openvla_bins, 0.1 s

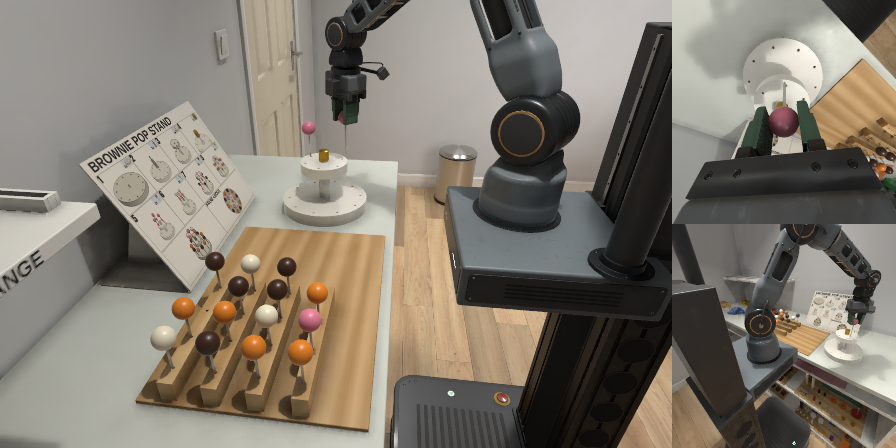R 23 -262 1047, 0 86 51, 58 41 -70, 32. Base. Camera 539, -1 -86 -50

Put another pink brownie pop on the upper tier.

128 129 127 128 128 128 78 128 128 128
